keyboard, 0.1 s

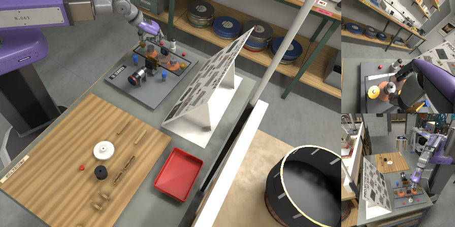R -41 744 884, 0 100 0, 98 0 18, 43, tips 15 18 122, 24 76 123, 6 77 123, -9 31 79, -18 32 70. Base. Camera 842, 5 83 56, 100 -6 0

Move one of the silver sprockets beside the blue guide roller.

> f8 w1
